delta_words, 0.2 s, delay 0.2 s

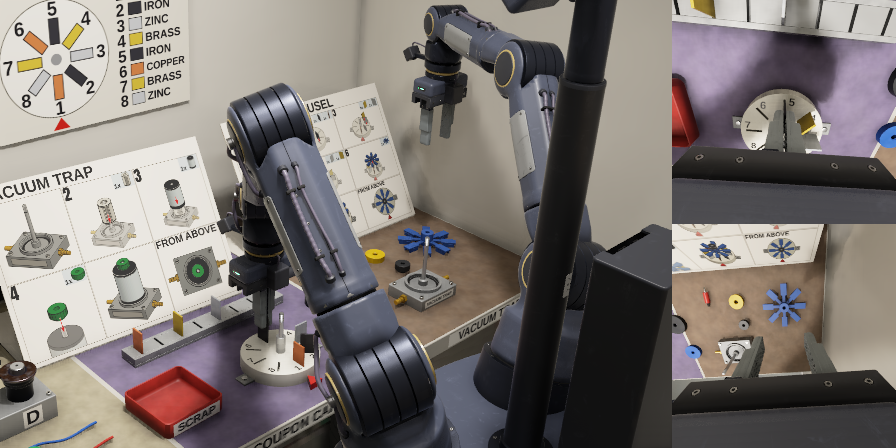R 229 689 1780, 0 100 0, 71 0 70, 50. L -79 864 1359, 0 100 0, 72 0 70, 2. Base. Camera 930, 2 45 89, 100 -5 0

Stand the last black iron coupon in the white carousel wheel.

R right 0 tipaway 0 L down 9 close 2 B500500500
